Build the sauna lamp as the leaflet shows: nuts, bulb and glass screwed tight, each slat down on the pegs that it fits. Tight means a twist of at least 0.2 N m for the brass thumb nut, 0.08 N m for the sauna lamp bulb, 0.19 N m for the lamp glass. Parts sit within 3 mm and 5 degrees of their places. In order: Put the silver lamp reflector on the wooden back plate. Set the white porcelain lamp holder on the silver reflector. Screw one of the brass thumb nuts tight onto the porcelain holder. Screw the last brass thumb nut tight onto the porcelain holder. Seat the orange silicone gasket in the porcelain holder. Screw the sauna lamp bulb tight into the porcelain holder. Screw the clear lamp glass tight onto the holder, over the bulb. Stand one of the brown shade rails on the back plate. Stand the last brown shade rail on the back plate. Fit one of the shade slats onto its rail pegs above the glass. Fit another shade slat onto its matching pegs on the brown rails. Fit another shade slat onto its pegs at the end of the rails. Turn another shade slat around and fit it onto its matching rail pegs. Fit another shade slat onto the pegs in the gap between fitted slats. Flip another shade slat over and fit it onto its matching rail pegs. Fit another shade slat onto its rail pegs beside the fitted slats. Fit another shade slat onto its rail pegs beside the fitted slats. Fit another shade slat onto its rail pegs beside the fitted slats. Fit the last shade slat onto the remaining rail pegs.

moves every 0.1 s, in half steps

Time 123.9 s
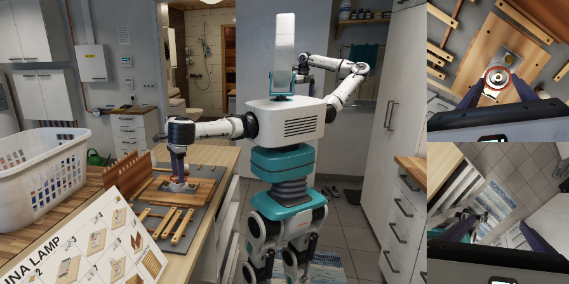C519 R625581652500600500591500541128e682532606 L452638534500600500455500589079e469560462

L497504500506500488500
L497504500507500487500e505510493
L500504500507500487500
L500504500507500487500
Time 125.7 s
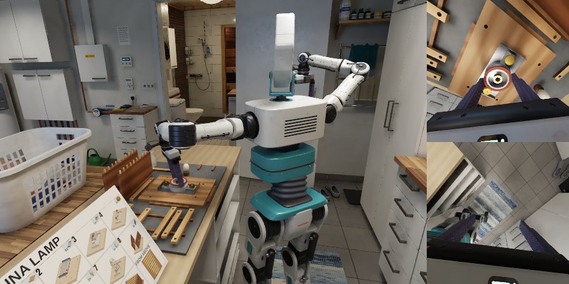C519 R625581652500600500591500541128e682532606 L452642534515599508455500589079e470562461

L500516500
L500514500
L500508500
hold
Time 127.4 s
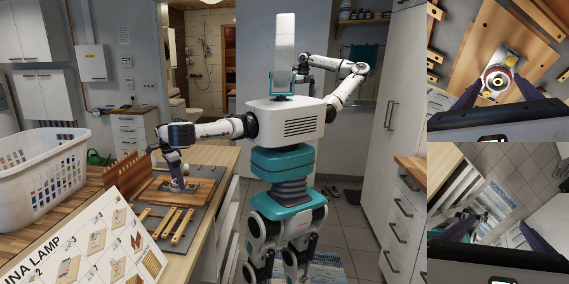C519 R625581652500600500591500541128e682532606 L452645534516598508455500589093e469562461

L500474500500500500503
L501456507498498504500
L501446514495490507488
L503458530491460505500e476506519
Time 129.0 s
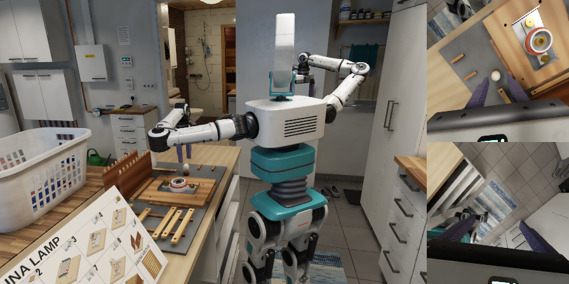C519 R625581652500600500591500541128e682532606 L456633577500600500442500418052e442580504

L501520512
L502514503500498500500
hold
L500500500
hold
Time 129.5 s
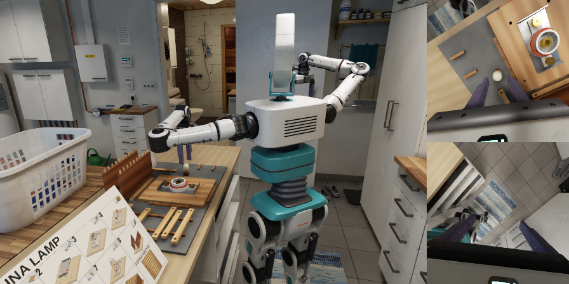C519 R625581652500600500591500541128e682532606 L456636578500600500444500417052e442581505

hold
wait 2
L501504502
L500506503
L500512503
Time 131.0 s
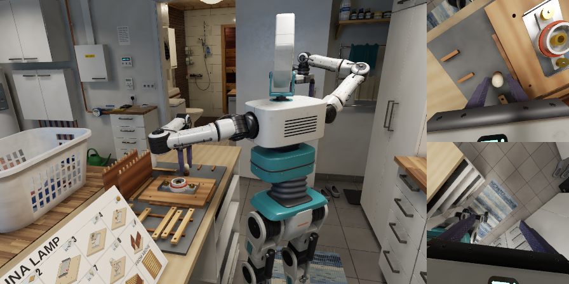C519 R625581652500600500591500541128e682533606 L457647578500600500444500417052e442583505

hold
L500500500
hold
hold
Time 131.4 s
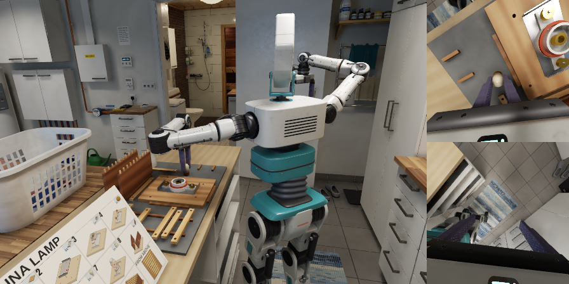C519 R625581652500600500591500541128e682532606 L457647578501600500444501417030e442582504

hold
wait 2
L500488500
L499472498
L499448493
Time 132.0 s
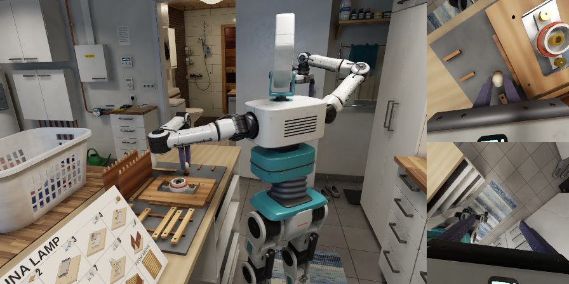C519 R625581652500600500591500541128e682532606 L456644578500600500444501417030e442582504

L500428484500498500500
L498428468498478501500
L495440455500452500500
L494458447500428500500
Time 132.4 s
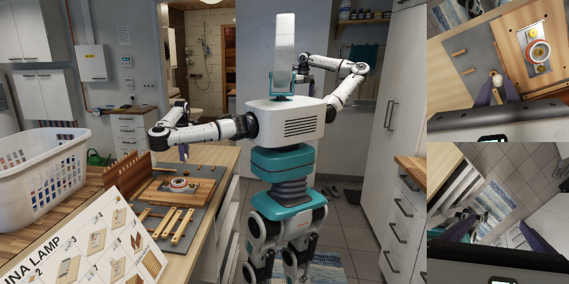C519 R625581652500600500591500541128e682532606 L456629571500600501461501408030e443577498

L494476444499410498500
L493490439499402498500e527466431
L491498433499400498500e538466425
L492502428499402498500e546466423
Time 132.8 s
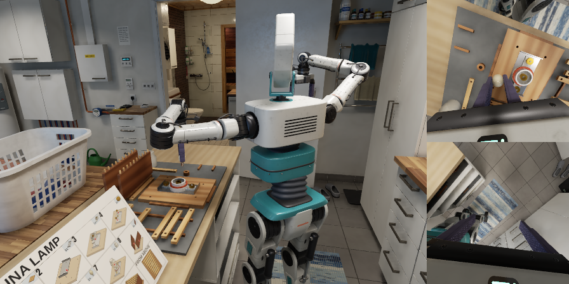C519 R625581652500600500591500541128e682533606 L454625558500600501532501405030e450569483

L492504425499402498500e555464424
L492504425500402500500e562464426
L493504427500404500500e565468434
L495510438499416498500
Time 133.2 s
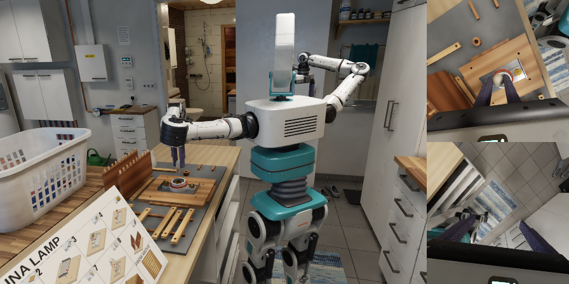C519 R625581652500600500591500541128e682532606 L453626541500600501589501454030e464561466

L494518454499434498500
L497524474500464500500
L499524488498490501500
L500514497
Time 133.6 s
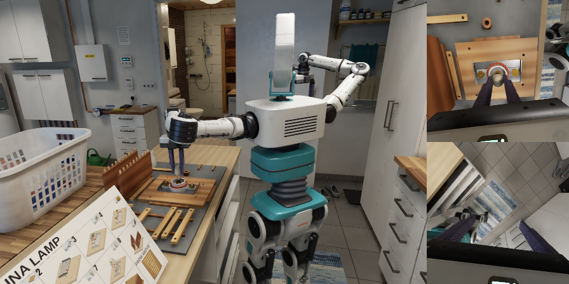C519 R625581652500600500591500541128e682532606 L452631534500600501599500484030e471558461

L500504500
hold
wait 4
L498502501
L500504503
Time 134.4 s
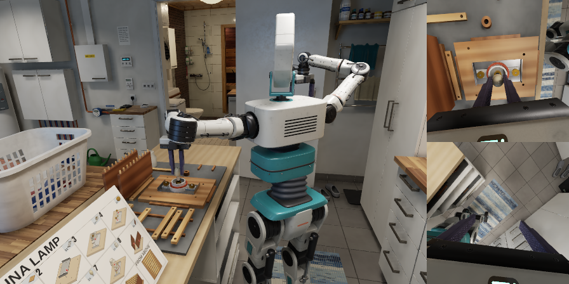C519 R625581652500600500591500541128e682532606 L452632534500600500599500483030e470558461

L500508503
L500512500
L500514500
L500514500
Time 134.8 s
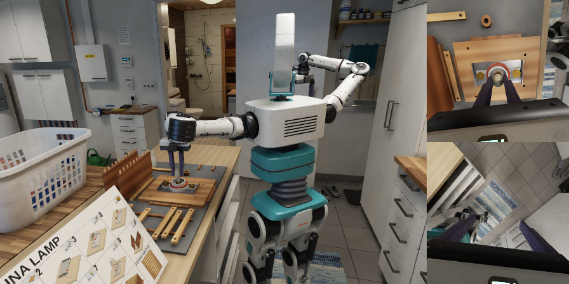C519 R625581652500600500591500541128e682532606 L452634534500600500599500483030e470558462

L500508500
L500504500
hold
hold
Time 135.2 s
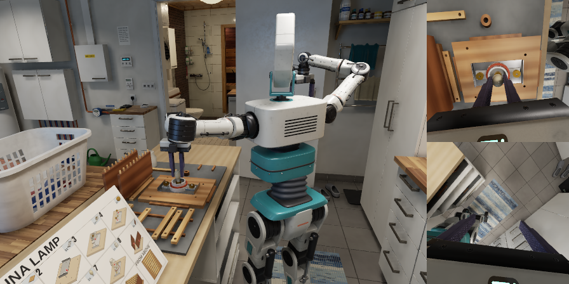C519 R626581652500600500591500541128e682532606 L452635534500600500599500483030e470557462

L500504500500548500500e499510498
L500504500500598500500
L500504500500614500500
L500504500500614500500e499510498
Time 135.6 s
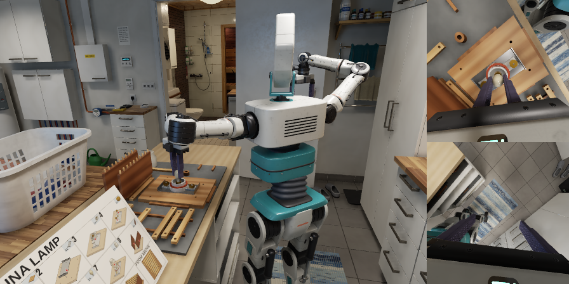C519 R626581652500600500591500541128e682532606 L452635534500600500565500424030e470559462

L500504500500614500500
L500504500500616500500
L500504500500616500500e499510498
L500504500500614500500
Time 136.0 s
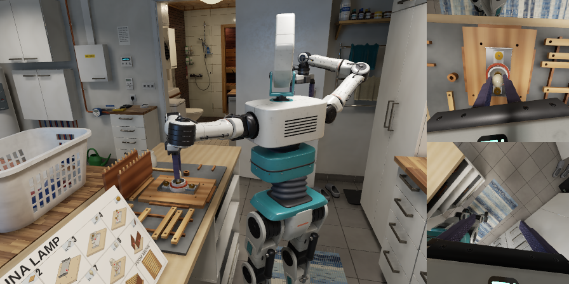C519 R626581652500600500591500541128e682533606 L452635534500600500483500401030e469561461

L500504500500614500500e499510498
L500504500500616500500
L500504500500616500500e500510497
L500504500500614500500
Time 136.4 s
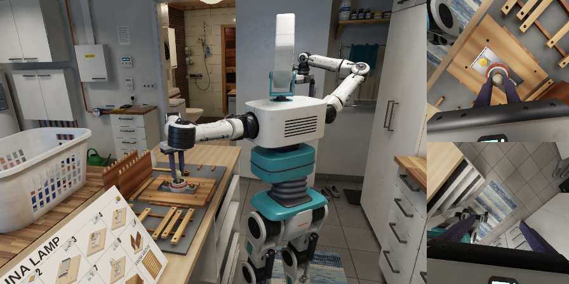C519 R626581652500600500591500541128e682533606 L452635534500600500413500450030e469563461

L500504500500614500500
L500502500500616500500e499508498
L499502498500616500500
L499502498500614500500
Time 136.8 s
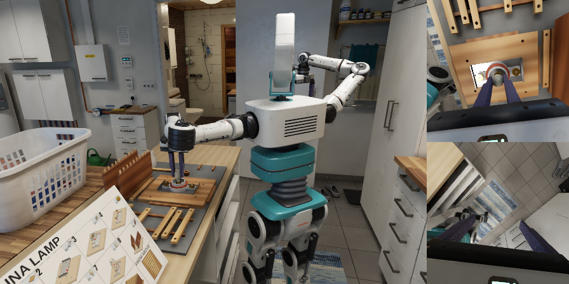C519 R625581652500600500591500541128e682532606 L452635534500600500407500536030e469564461

L500502500500614500500e498508501
L500502500500614500500
L498502501500614500500e497510500
L498502501500614500500
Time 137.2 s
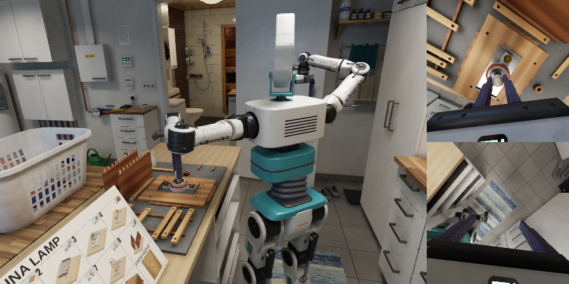C519 R625581652500600500591500541128e682532606 L452635534500600500468500595030e469566461

L498502501500612500500
L498502501500612500500e499508498
L498502501500614500500
L500502500500614500500
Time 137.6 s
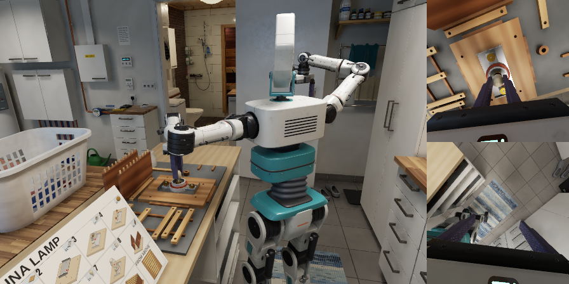C519 R625581652500600500591500541128e682533606 L452635534500600500552500585030e468567461

L500502500501614502500e502508499
L500502500500606500500
L498502501500564500500
L500502500500522500500
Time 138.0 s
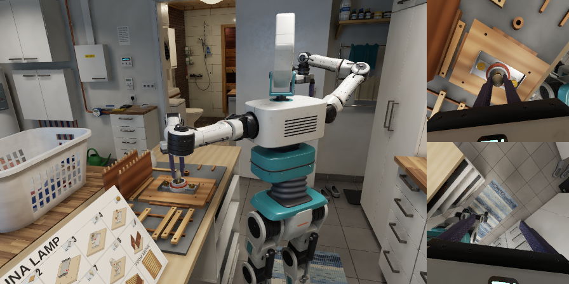C519 R625581652500600500591500541128e682532606 L452636534500600500592500539030e468568461

hold
hold
L500502500500498500512
hold
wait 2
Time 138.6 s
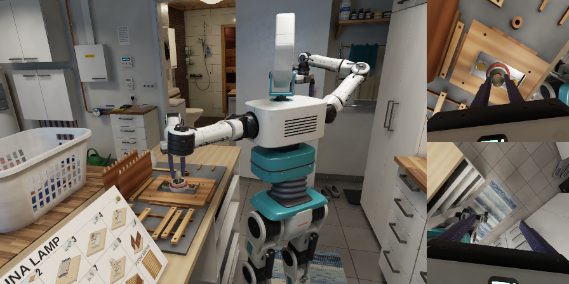C519 R625581652500600500591500541128e682532606 L452636534500600500592500538042e468568461

hold
hold
L500498500500492500500
L500500500500454500500
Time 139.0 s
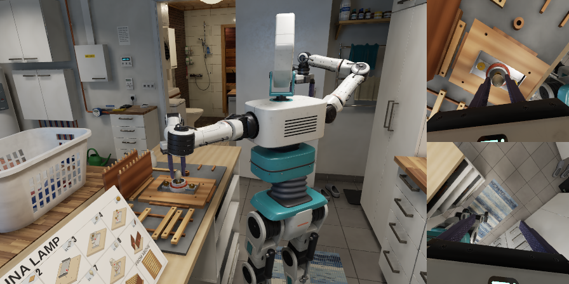C519 R625581652500600500591500541128e682532606 L452636534500600500589500546042e468568461

L500500500500412500500e500500500
L500500500500394500500
L500500500500392500500
L500500500500392500500e500498500
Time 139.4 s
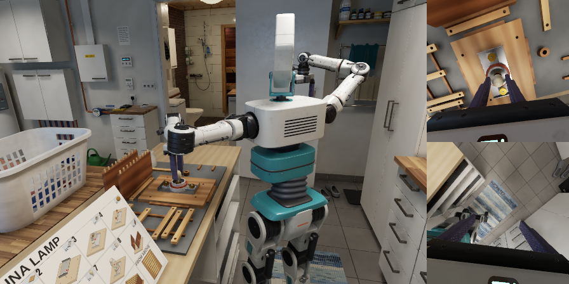C519 R625581652500600500591500541128e682533606 L452636534500600500529500596042e468567461

L500500500500392500500
L500500500500392500500
L500500500500390500500
L500500500500390500500e502500496
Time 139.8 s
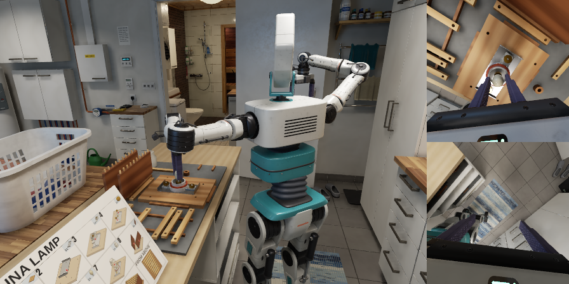C519 R625581652500600500591500541128e682532606 L452636534500600500448500585042e468565461

L500500500502392499500
L500500500500392500500
L500500500500392500500
L501500502500392500500e500500500
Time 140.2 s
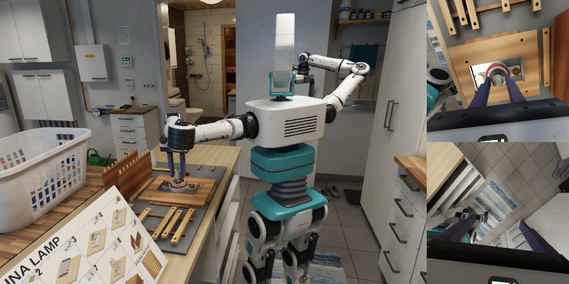C519 R625581652500600500591500541128e682532606 L452636534500600500402500518042e469564461

L500500500500392500500
L500500500500392500500
L500500500500392500500
L498500501500392500500e502496499
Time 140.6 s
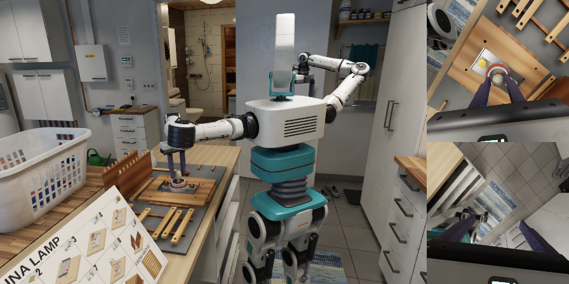C519 R625581652500600500591500541128e682533606 L452636534500600500421500439042e469562461

L500500500500390500500
L500500500500390500500
L500500500500392500500e500496500
L500500500500392500500
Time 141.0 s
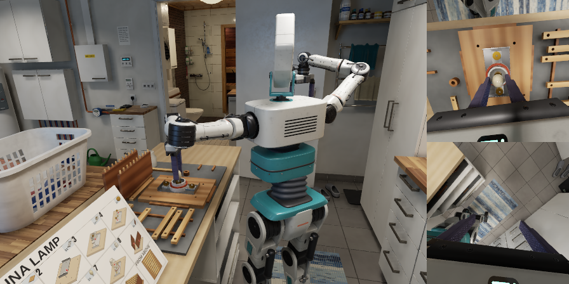C519 R625581652500600500591500541128e682532606 L452636535500600501493501400042e469561461

L500500500500400500500
L500500500500438500500
L500500500
hold
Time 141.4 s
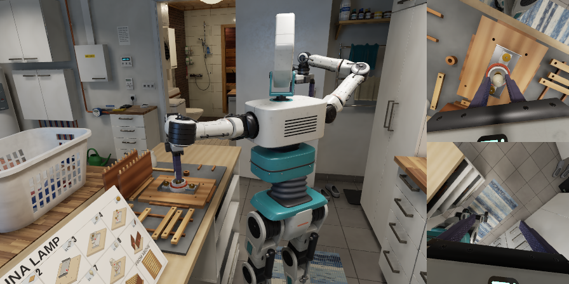C519 R625581652500600500591500541128e682532606 L452636534500600501530501405042e470560461

hold
L500500500500500500486
hold
hold
hold
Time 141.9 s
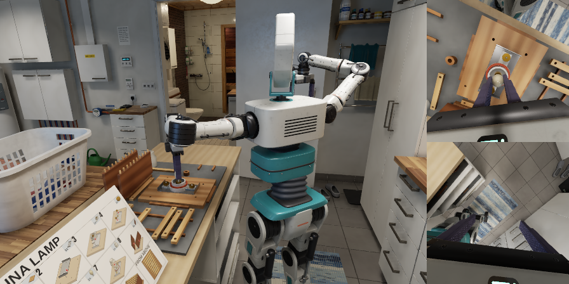C519 R625581652500600500591500541128e682532606 L452636534500600501531501405030e470560461

hold
hold
L500500500500526500500e496508501
L500500500500570500500
L500500500500598500500
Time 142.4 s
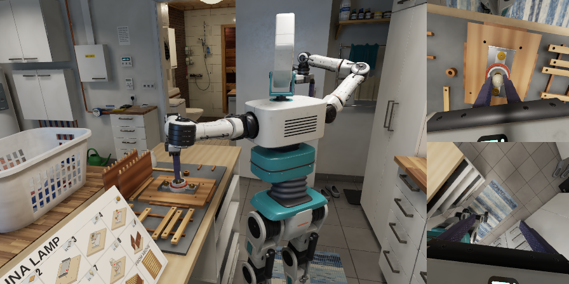C519 R625581652500600500591500541128e682532606 L452636534500600501496501400030e470561461

L500500500500608500500e497510500
L500500500500610500500
L500500500500608500500
L500500500500608500500e499508498
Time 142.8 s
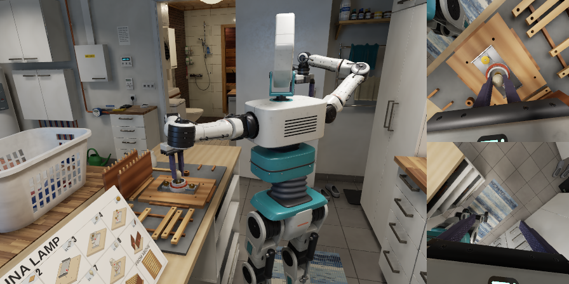C519 R625581652500600500591500541128e682532606 L452636534501600500423501437030e469562461

L500500500501608502500
L500500500501608502500
L500500500500608500500e497508500
L500500500500610500500
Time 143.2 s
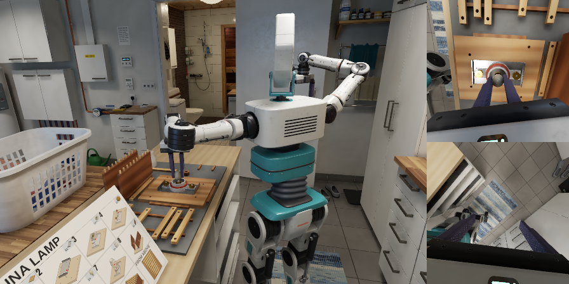C519 R625581652500600500591500541128e682532606 L452636534500600500401500515030e469564461

L500500500500610500500
L500500500500608500500e499510498
L500500500500608500500
L500500500501608502500
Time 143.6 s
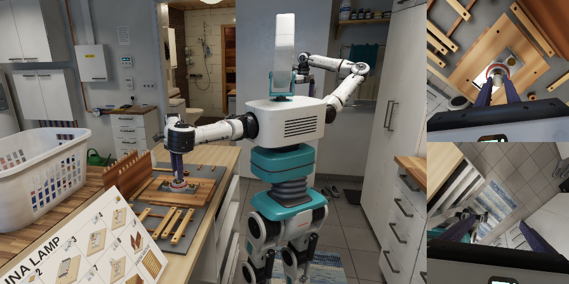C519 R625581652500600500591500541128e682533606 L452636534500600500446500584030e469566461

L500500500501608502500e502504499
L500500500500608500500
L500500500500610500500e498506501
L500500500500610500500
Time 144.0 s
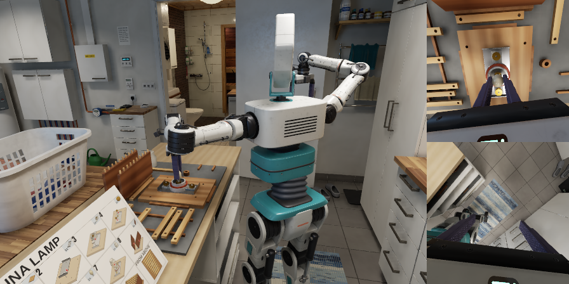C519 R625581652500600500591500541128e682533606 L452636534500600500526500596030e469566461

L500500500500608500500e499510498
L500500500500608500500
L500500500501608502500
L500500500501584502500
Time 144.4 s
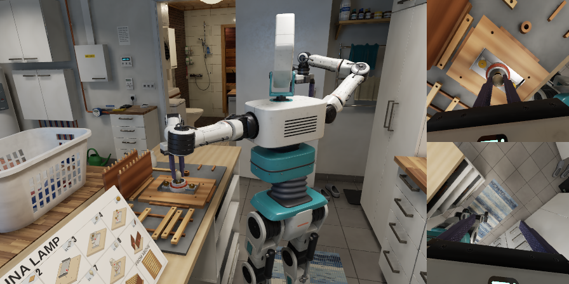C519 R625581652500600500591500541128e682533606 L452636534500600500588500547030e469567461

L500500500500540500500
hold
hold
L500500500500498500512
hold
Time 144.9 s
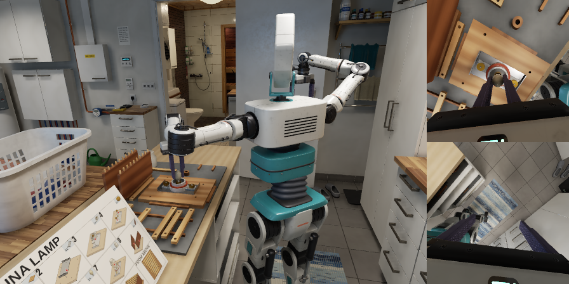C519 R625581652500600500591500541128e682533606 L452636534500600500592500539030e469567461

hold
hold
L500500500500492500500
L500500500500454500500e498506501
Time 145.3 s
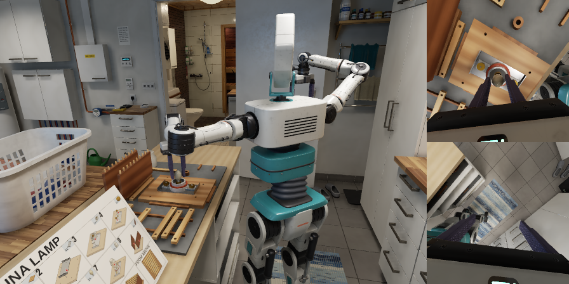C519 R625581652500600500591500541128e682533606 L452636534500600500591500541042e469567461

L500500500500414500500
L500500500500396500500
L500500500500392500500e500496500
L500500500500390500500
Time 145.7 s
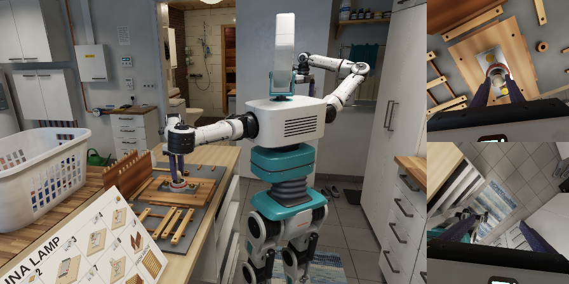C519 R625581652500600500591500541128e682532606 L452636534500600500539500592042e469567461

L500500500500392500500
L500500500500392500500e500498500
L500500500502392499500
L500500500502392499500
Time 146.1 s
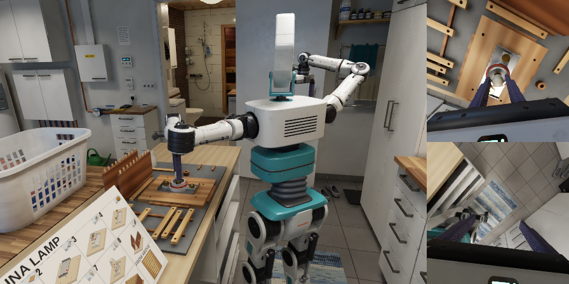C519 R625581652500600500591500541128e682533606 L452636534500600500458500591042e469566461

L500500500500392500500e498496501
L500500500500392500500
L500500500500392500500
L500500500500392500500e500496500
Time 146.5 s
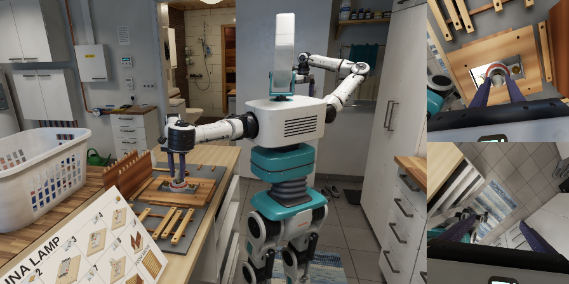C519 R625581652500600500591500541128e682532606 L452636534500600500404500529042e469564461

L500500500500392500500
L500500500500392500500
L500500500500390500500e500496500
L501500502500390500500
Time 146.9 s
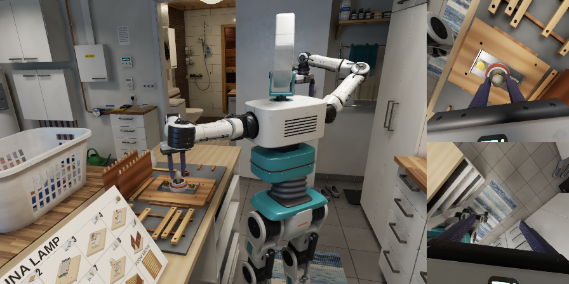C519 R625581652500600500591500541128e682532606 L452636534500600500415500448042e469563461

L500500500500392500500
L500500500500392500500e502496499
L500500500500392500500
L500500500500392500500
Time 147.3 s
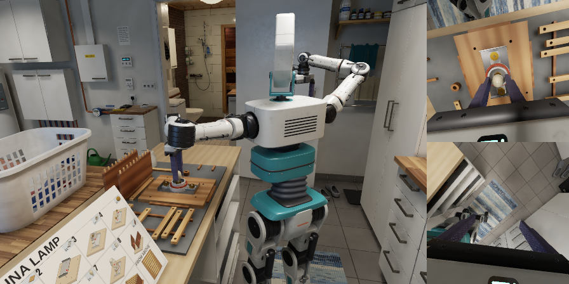C519 R625581652500600500591500541128e682532606 L452636534500600500482500402042e469562461

L500500500500400500500e501494502
L500500500500438500500
hold
hold
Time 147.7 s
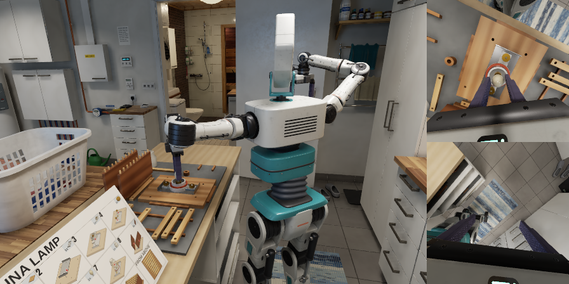C519 R625581652500600500591500541128e682533606 L452636534500600500530500405042e469561461

hold
L500500500500500500486
hold
hold
hold
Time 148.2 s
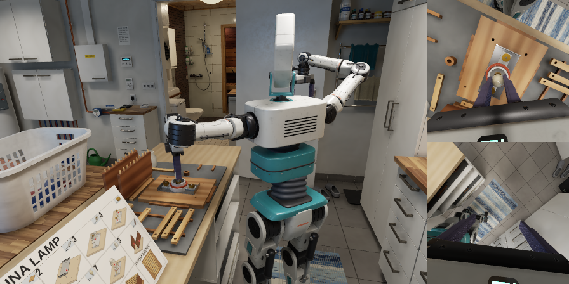C519 R625581652500600500591500541128e682533606 L452636534500600500530500405030e469561461

hold
hold
L500500500500526500500
L500500500500570500500
L500500500500598500500e499508498
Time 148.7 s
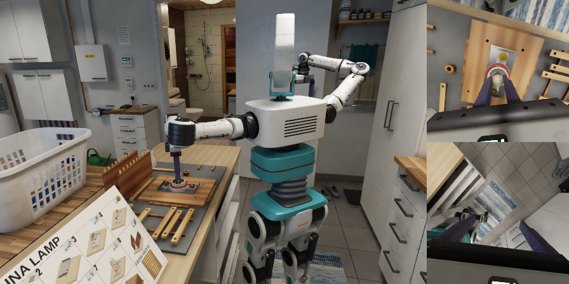C519 R625581652500600500591500541128e682533606 L452636534500600500505500400030e469561462

L500500500500608500500
L500500500500610500500
L500500500500608500500e499508498
L500500500501608502500
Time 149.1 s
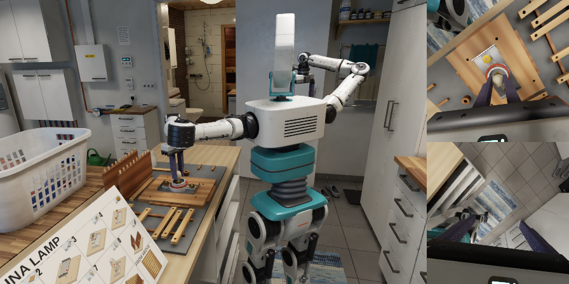C519 R625581652500600500591500541128e682533606 L452636534500600500429500429030e469563462

L500500500500608500500e499508498
L500500500500608500500
L500500500500608500500e500508497
L500500500500608500500
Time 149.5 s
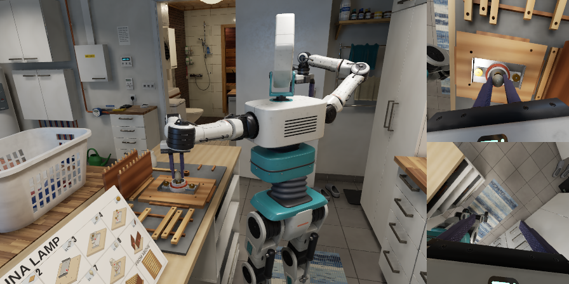C519 R625581652500600500591500541128e682533606 L452636534500600500400500505030e469564461

L500500500500610500500
L500500500500610500500e499508498
L500500500500608500500
L500500500500608500500
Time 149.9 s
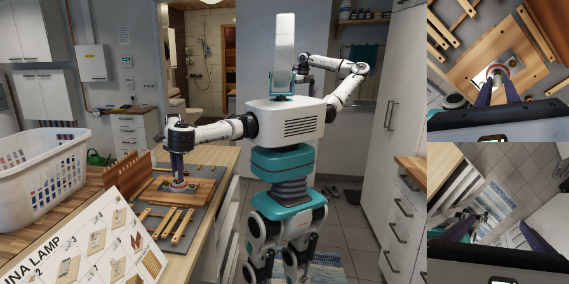C519 R625581652500600500591500541128e682532606 L452637534500600500438500578030e469565461

L500500500500608500500e498510501
L500500500500608500500
L500500500500608500500
L500500500500608500500
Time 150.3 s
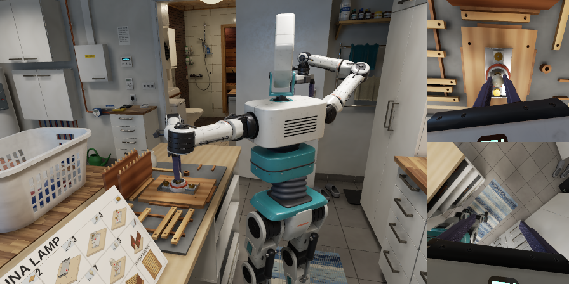C519 R625581652500600500591500541128e682533606 L452637534500600500516500599030e469566461

L500500500500608500500e498510501
L500500500500608500500
L500500500500610500500
L500500500500584500500
